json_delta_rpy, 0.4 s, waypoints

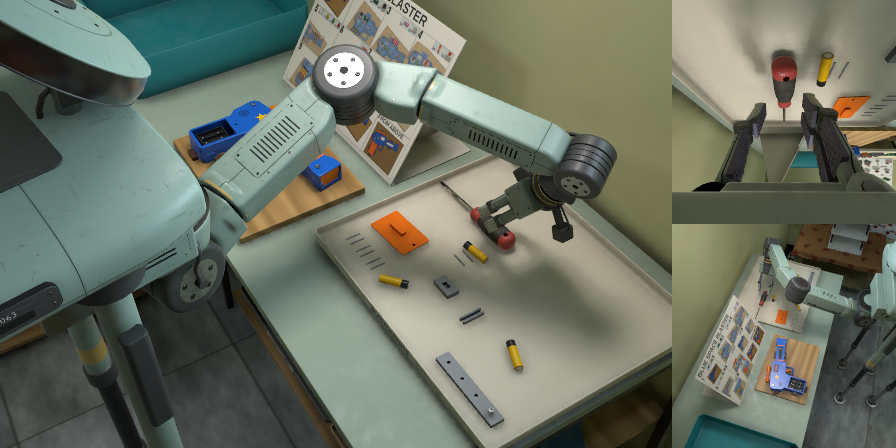R 753 -154 77, 9 56 -82, -99 16 0, 46. Base. Camera -41 -734 1004, 43 56 -71, 78 -62 -3

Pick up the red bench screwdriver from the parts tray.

{"arm": {"position": {"x": -0.2, "y": 1.2, "z": -43.6}}}
